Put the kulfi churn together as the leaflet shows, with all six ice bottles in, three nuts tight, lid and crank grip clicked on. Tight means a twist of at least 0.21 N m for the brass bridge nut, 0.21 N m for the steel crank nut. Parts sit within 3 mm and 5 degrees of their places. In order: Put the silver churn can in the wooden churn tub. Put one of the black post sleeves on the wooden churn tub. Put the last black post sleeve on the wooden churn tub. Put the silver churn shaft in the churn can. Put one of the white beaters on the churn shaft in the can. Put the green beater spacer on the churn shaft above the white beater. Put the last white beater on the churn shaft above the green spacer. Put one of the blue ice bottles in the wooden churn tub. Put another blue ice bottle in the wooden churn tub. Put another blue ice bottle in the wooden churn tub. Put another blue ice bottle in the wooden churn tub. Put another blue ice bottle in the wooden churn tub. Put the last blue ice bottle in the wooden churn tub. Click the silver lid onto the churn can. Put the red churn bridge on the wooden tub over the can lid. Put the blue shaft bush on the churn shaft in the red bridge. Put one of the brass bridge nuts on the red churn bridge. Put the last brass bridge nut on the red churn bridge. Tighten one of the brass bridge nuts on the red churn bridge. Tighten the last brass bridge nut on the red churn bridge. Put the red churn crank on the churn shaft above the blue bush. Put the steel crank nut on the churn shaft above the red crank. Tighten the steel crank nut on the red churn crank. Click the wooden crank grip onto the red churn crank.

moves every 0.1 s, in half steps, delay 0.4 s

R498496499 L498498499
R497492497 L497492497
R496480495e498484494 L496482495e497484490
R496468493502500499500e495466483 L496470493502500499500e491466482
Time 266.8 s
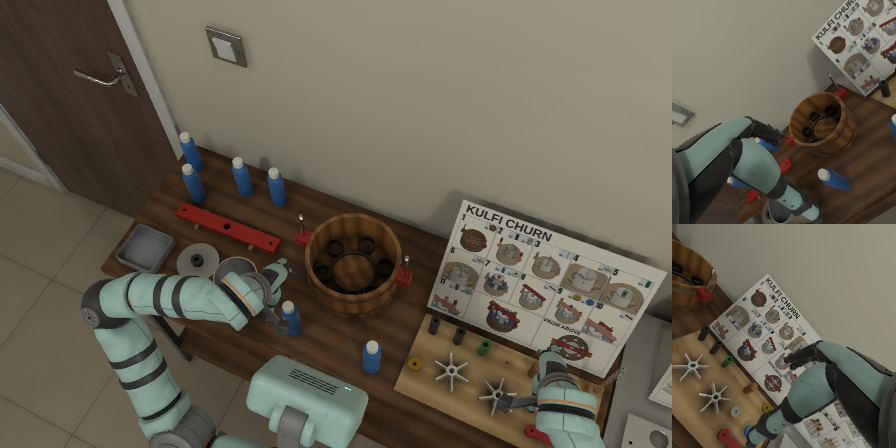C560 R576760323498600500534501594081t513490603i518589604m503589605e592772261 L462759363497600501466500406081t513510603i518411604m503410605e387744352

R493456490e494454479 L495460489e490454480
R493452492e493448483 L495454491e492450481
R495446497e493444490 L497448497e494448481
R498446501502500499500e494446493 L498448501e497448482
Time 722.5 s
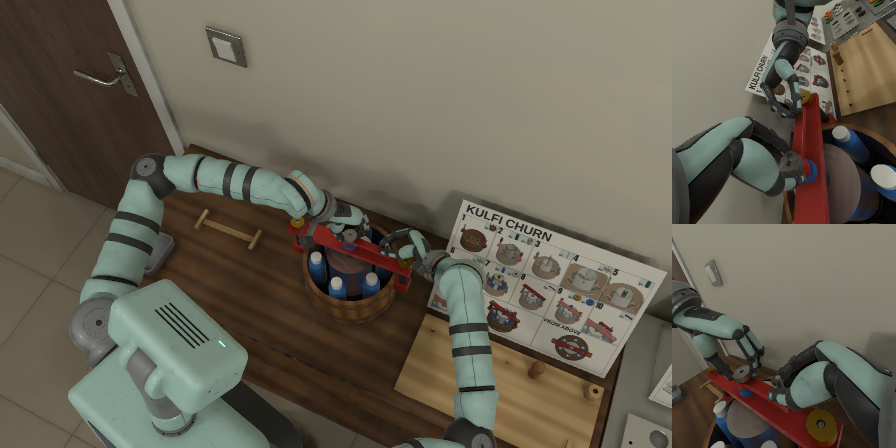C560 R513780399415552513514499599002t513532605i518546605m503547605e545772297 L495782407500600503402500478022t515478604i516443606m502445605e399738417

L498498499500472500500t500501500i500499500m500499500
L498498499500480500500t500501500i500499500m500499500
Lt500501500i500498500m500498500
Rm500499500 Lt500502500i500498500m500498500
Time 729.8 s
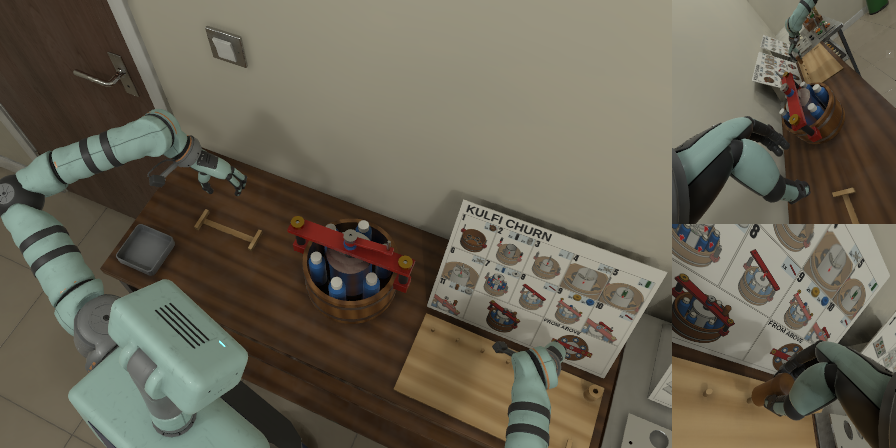C560 R597814348499600500579500562019t513522604i518554606m503553605e552759264 L428766427500600503400500503046t513490605i517432605m503431605e338731401

R419448551500484500500t502519494i499486495m500494497
R421446550500482500500e501482539
R422444548501482502500
R422444546501484502500
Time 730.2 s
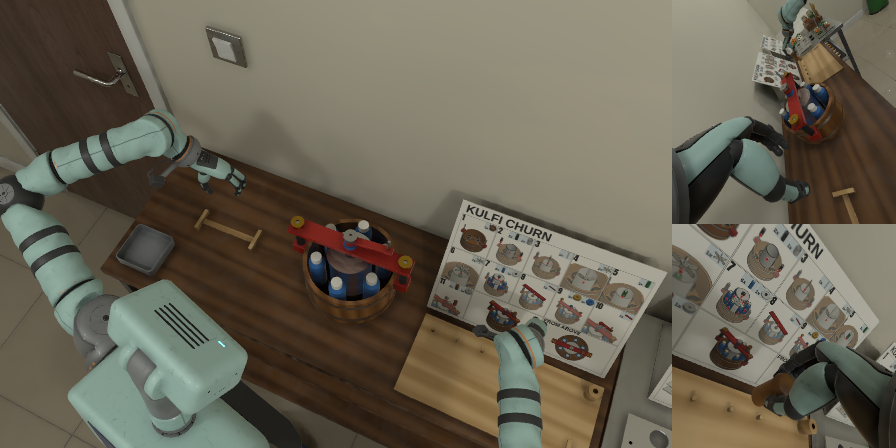C560 R583802356499600501571500571019t513522604i518554606m504553605e552755265 L428766427500600503400500503046t513490605i517432605m503431605e338731401

R422446546500484500500
R422448546500484500500
R420450547501482502500
R420450547501482502500
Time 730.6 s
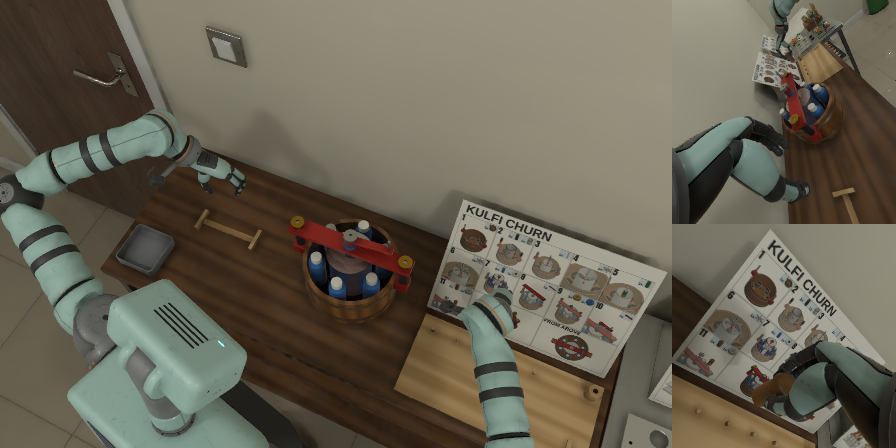C560 R566791367499600500561500579018t513522604i519553605m503552605e552751272 L428766427500600503400500503046t513490605i517432605m503431605e338731401

R419448545500484500500
R419446545500484500500
R420446547501482502500
R422446548501482502500
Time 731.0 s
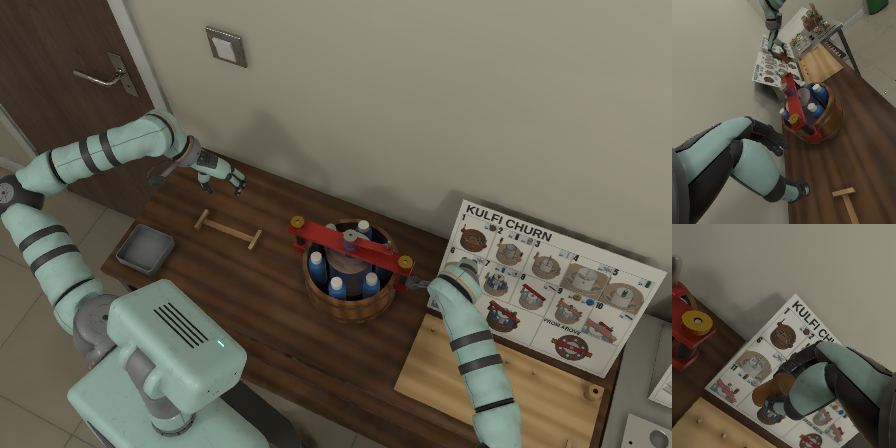C560 R549780378499600500550501586018t513522604i519553605m503552605e551747283 L428766427500600503400500503046t513490605i517432605m503431605e338731401

R426450545502484499500
R430458539502484499500
R446476530502486501500
R462492520501488502500
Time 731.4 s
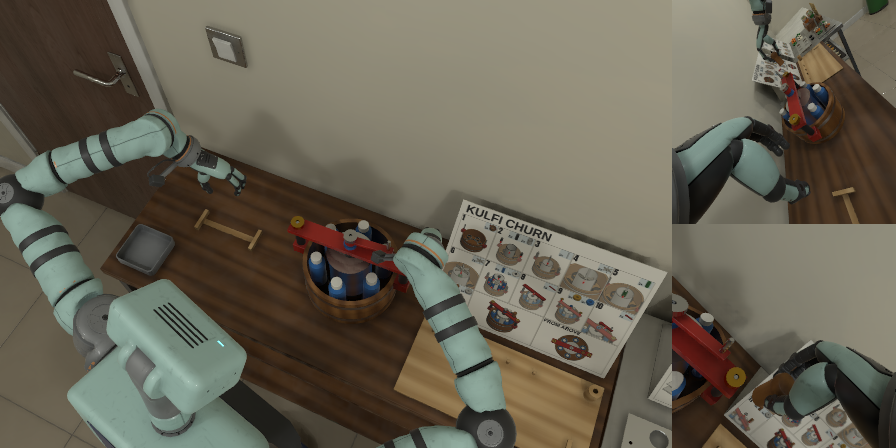C560 R531768389498600499539501592018t513522604i519553605m503552605e547742297 L428766427500600503400500503046t513490605i517432605m503431605e338731401

R481498508t503519494
R496496499502498499500
hold
hold
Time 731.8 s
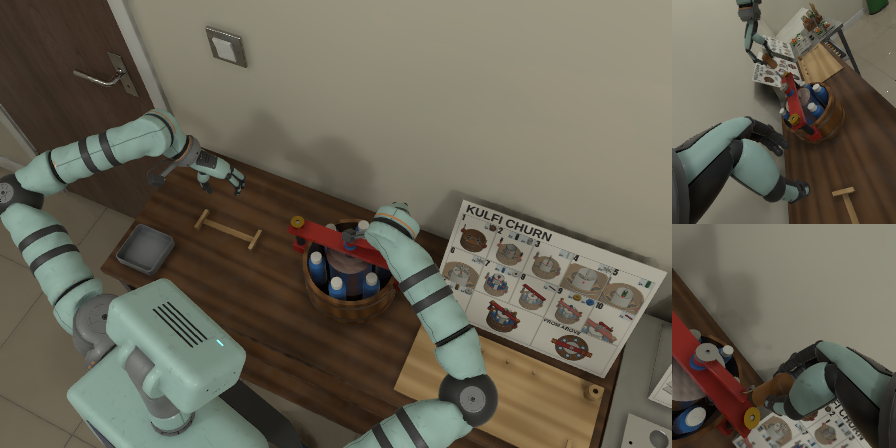C560 R517762398498600500528501596018t513522604i519553605m503552605e541737309 L428766427500600503400500503046t513490605i517432605m503431605e338731401

hold
hold
R501498498
R503498495
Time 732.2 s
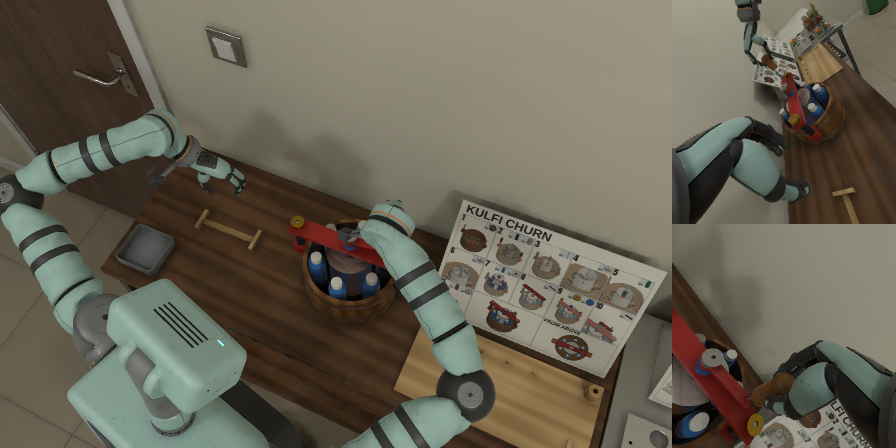C560 R516762398499600500526500596018t513522604i519554605m503552605e540738311 L428766427500600503400500503046t513490605i517432605m503431605e338731401

hold
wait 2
R499500498
R500502500502500499500
R501504502504500499500
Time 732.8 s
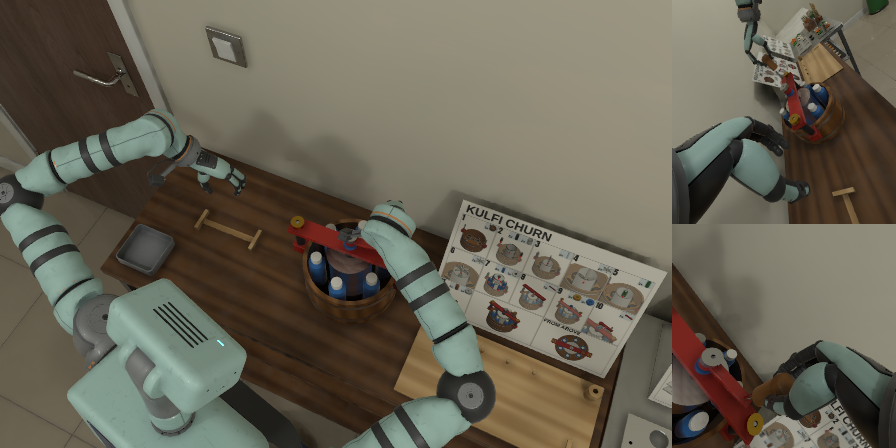C560 R516762398498600500526500596018t513522604i519554605m503552605e540738310 L428766427500600503400500503046t513490605i517432605m503431605e338731401

R501506502504500499500
R500508500504500499500
R499508498
R501506498502500499500
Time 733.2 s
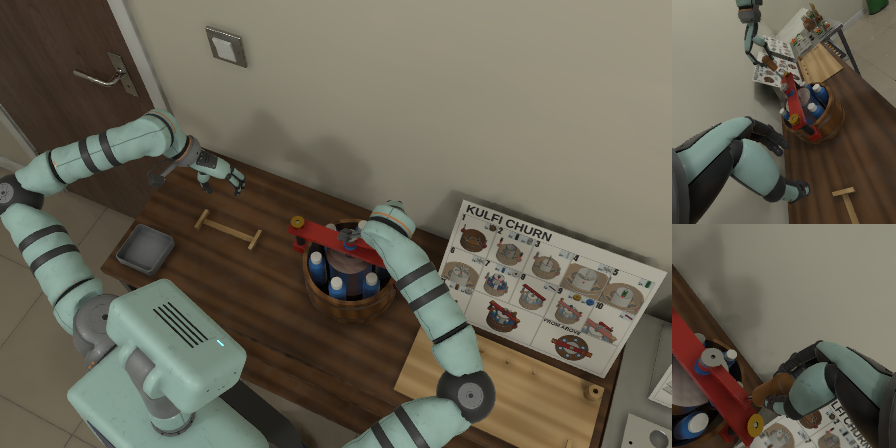C560 R516763399499600501526500596018t513522604i519554605m503552605e540738310 L428766427500600503400500503046t513490605i517432605m503431605e338731401

R501506496
R501506496
R501504498
R501502498i498486494m501495498
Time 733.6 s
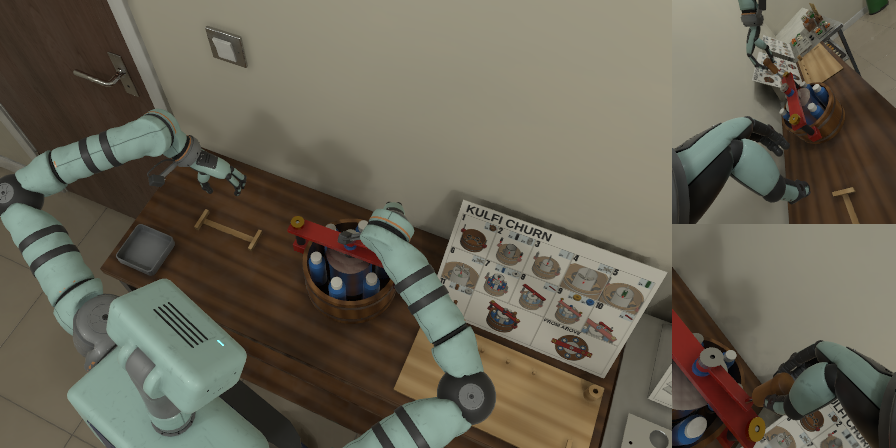C560 R516765400499600503526497596018t513522604i519554605m503552605e541740310 L428766427500600503400500503046t513490605i517432605m503431605e338731401

hold
hold
hold
R496510493
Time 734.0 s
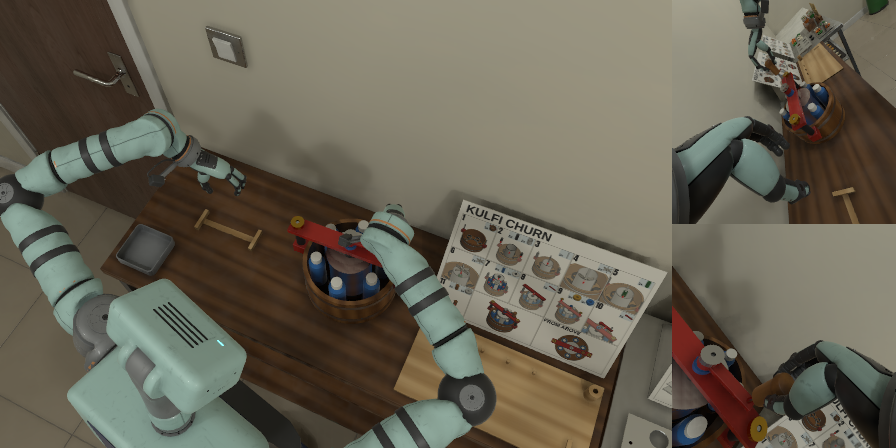C560 R516767400500600503526497596018t513522604i519553605m503552605e541741310 L428766427500600503400500503046t513490605i517432605m503431605e338731401

R493522490
R495522489
R497514490
R498506492
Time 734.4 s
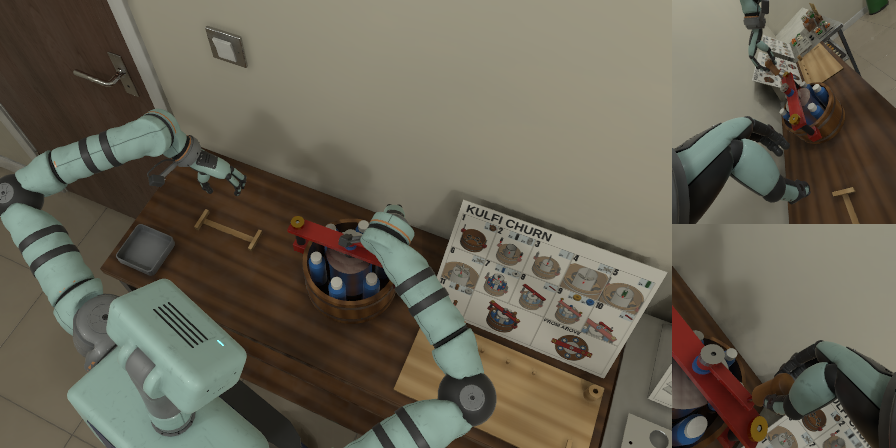C560 R516767400500600503526497596018t513522604i517554605m503552605e541741310 L428766427500600503400500503046t513490605i517432605m503431605e338731401

R499500496
hold
hold
R501498496
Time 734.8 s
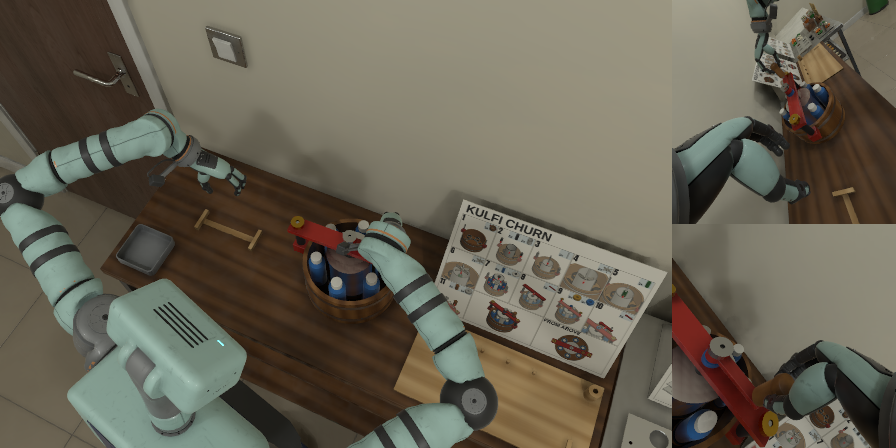C560 R515772398500600503526497596018t513522604i517554605m503552605e542744309 L428766427500600503400500503046t513490605i517432605m503431605e338731401

R501502496
R501506498
R501508498
R501508496
R499508496
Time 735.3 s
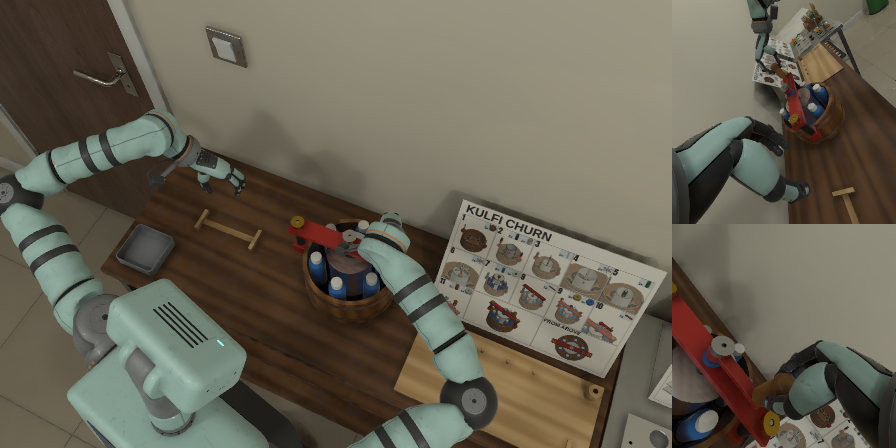C560 R515772398500600503526497596018t514522604i517554605m503552605e542744309 L428766427500600503400500503046t513490605i517432605m503431605e338731401

R499510496
R499504498
R498498499
R498498501
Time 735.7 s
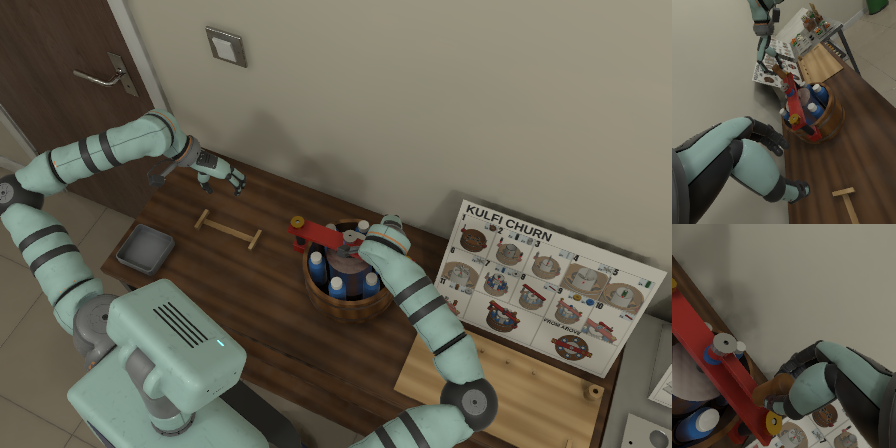C560 R515774398500600503526497596018t513522604i517554605m503552605e542745309 L428766427500600503400500503046t513490605i517432605m503431605e338731401

R499498498
hold
Rt501519494i500486496m501496499
hold
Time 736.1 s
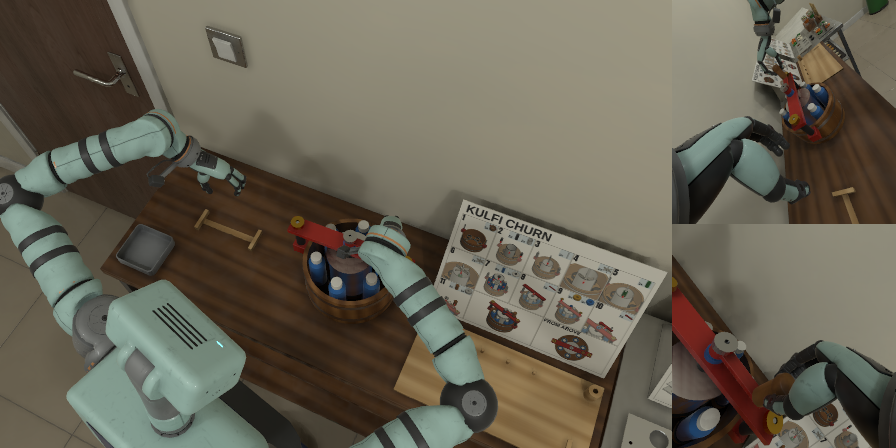C560 R515774398500600503526497596018t514522604i517553605m503552605e542745309 L428766427500600503400500503046t513490605i517432605m503431605e338731401

hold
Rt500514497i499490497m500496499
Rt500504499i499497499m500499499
Rt500499500i500501500m500501500
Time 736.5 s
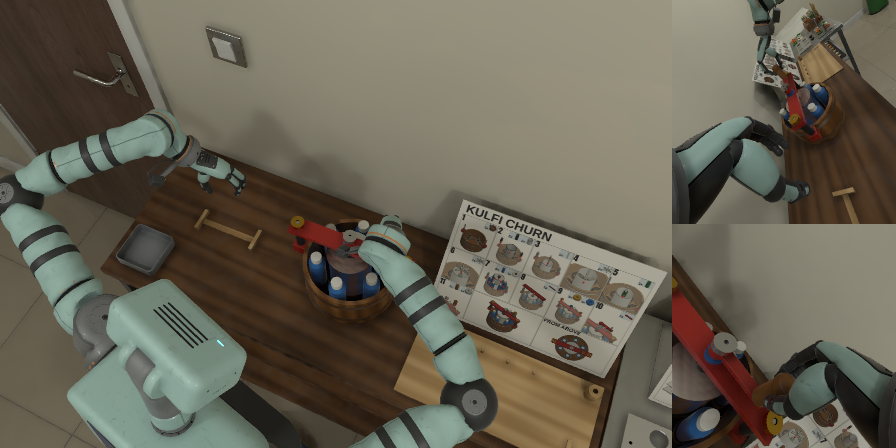C560 R515774398500600503526497596018t514522604i518554605m503553605e542745309 L428766427500600503400500503046t513490605i517432605m503431605e338731401

Rt500499500i500502500
Rt500498500i500502500m500502500
Rt500498500i500502500m500503500
Rt500494500i500506500m500508500
Rt500490500i500511500m500513500
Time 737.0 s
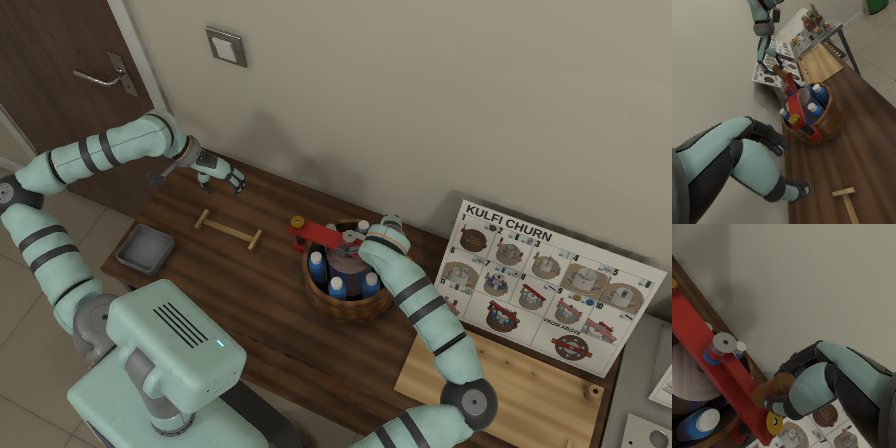C560 R515774398500600503526497596021t513521605i518555605m504554605e542745309 L428766427500600503400500503046t513490605i517432605m503431605e338731401

Ri500512500m500512500
hold
hold
hold
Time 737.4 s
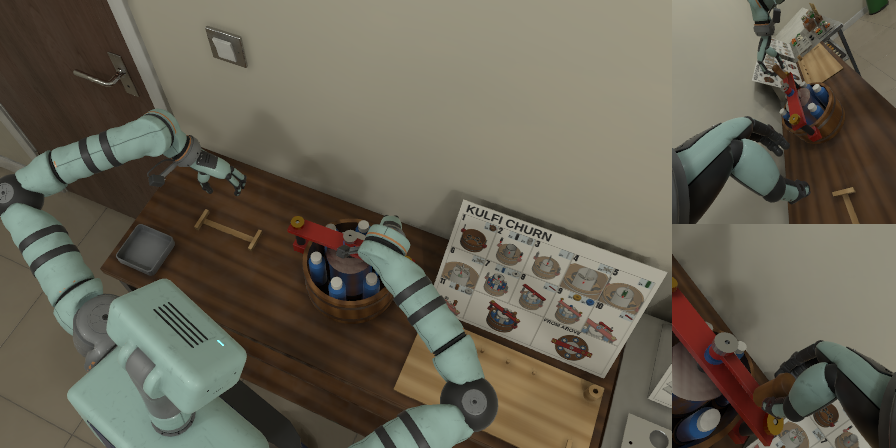C560 R515774398500600503526497596027t513518605i518558606m504558605e542745309 L428766427500600503400500503046t513490605i517432605m503431605e338731401

hold
Rt499500500
hold
R499496498
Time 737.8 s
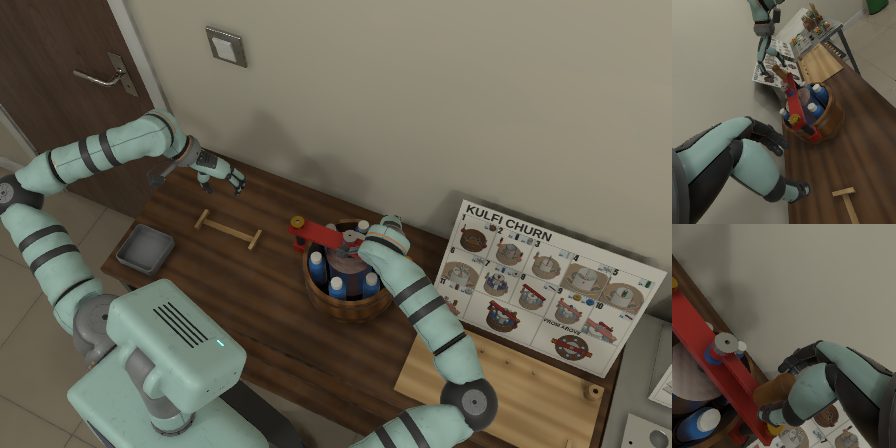C560 R515774398500600503526497596047t513509605i518569606m504569605e542745309 L428766427500600503400500503046t513490605i517432605m503431605e338731401

R499488498
R501462496
R504440493500498500500
R517434487500490500500
R532444476500480500500
R551472462498472501500
R568498449498466501500
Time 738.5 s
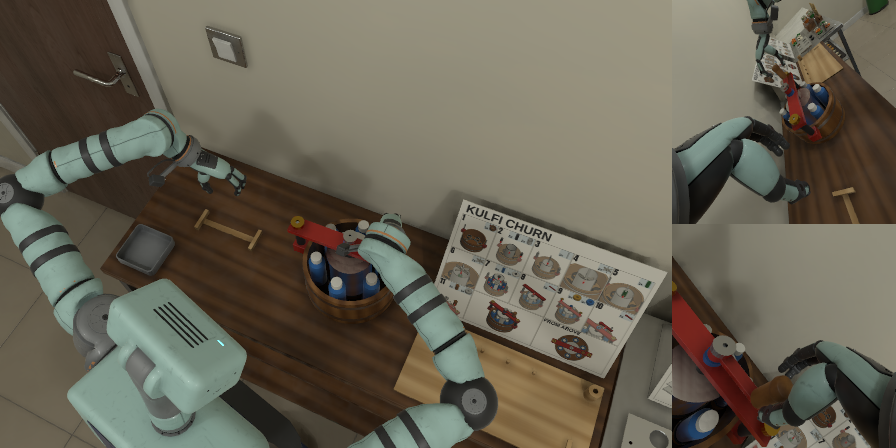C560 R515771398499600503526497596048t512509605i518570606m504569605e542743309 L428766427500600503400500503046t513490605i517432605m503431605e338731401

R576508440498464499500
R577510436498464499500
R577510438498462501500
R578510439498464501500
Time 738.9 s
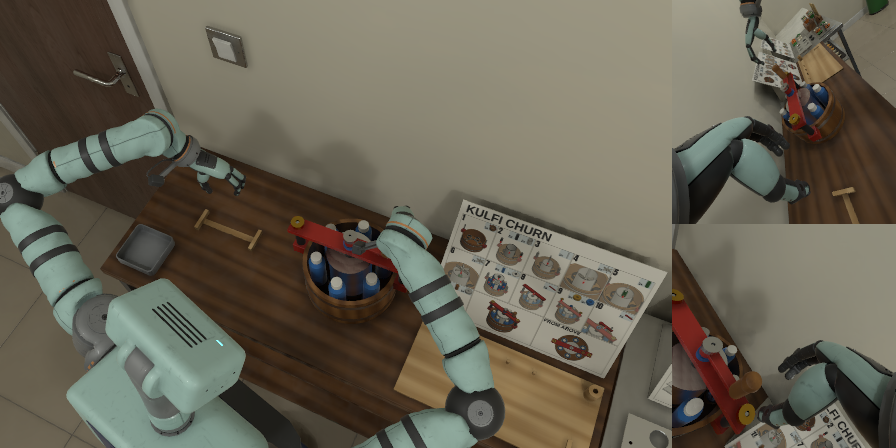C560 R522761393499600502513498599048t512509605i518570606m504569605e545740303 L428766427500600503400500503046t513490605i517432605m503431605e338731401

R573508445498466499500
R564504450498470499500
R547502461498478501500
R531500472498486501500
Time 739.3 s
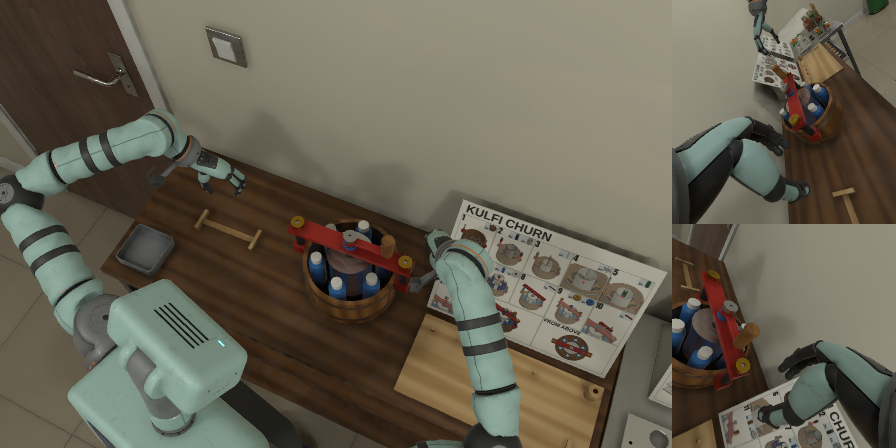C560 R539763380499600501484499599048t512509605i518570606m504569605e550747289 L428766427500600503400500503046t513490605i517432605m503431605e338731401

R514498485498492499500
hold
hold
hold
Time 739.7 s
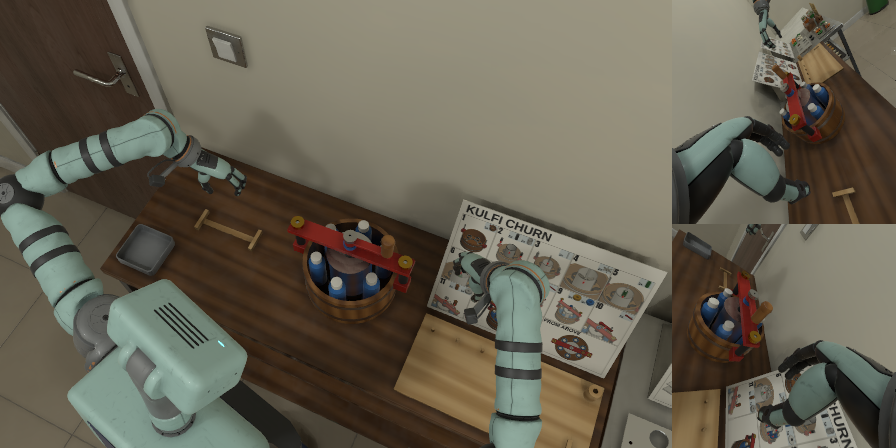C560 R553765369499600500462499592048t512509605i518570606m504569605e551749282 L428766427500600503400500503046t513490605i517432605m503431605e338731401

R499498496
hold
R498496499
hold
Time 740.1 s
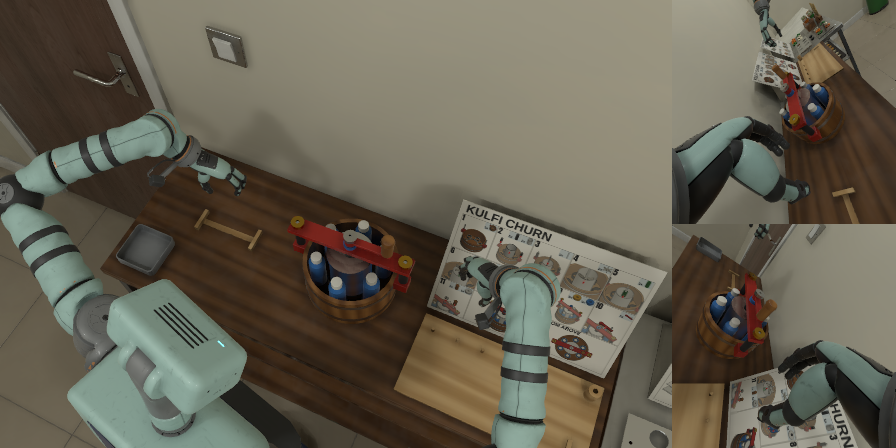C560 R555765368499600499459500591048t512509605i518570606m504569605e551749282 L428766427500600503400500503046t513490605i517432605m503431605e338731401

hold
hold
hold
hold
hold
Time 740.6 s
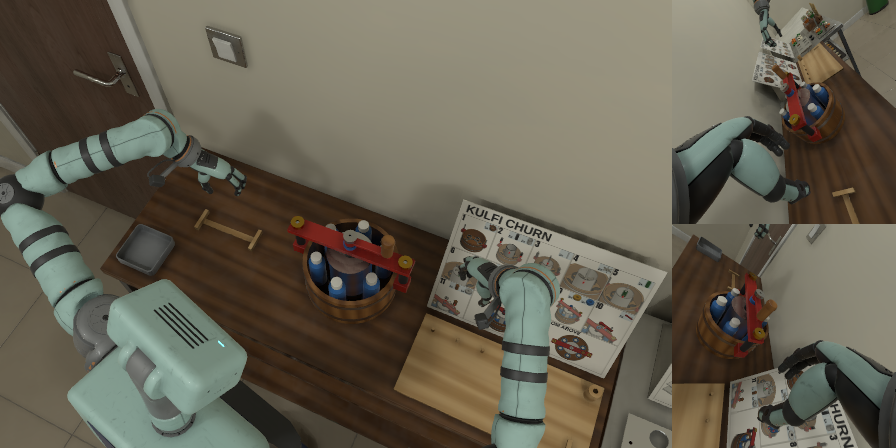C560 R554765368499600499459501591048t512509605i518570606m504569605e551749282 L428766427500600503400500503046t513490605i517432605m503431605e338731401

hold
hold
hold
hold
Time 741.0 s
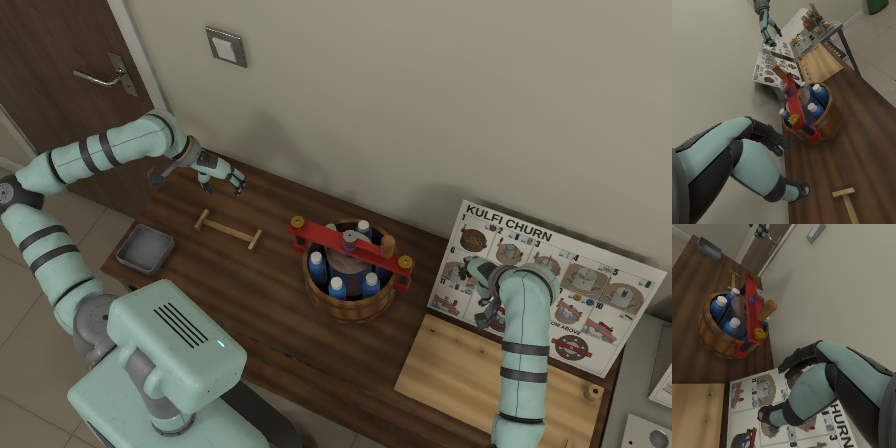C560 R554765368499600499459501591048t512509605i518570606m504569605e551749282 L428766427500600503400500503046t513490605i517432605m503431605e338731401

hold
hold
hold
hold
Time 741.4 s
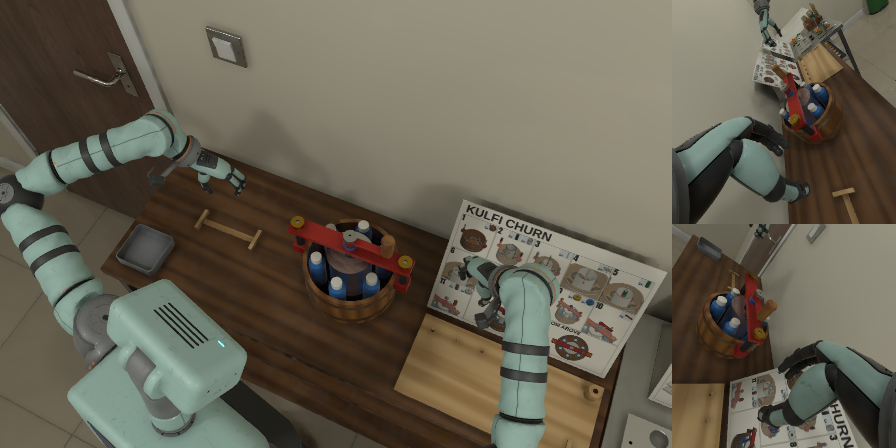C560 R554765368499600499459501591048t512509605i518570606m504569605e551749282 L428766427500600503400500503046t513490605i517432605m503431605e338731401

done
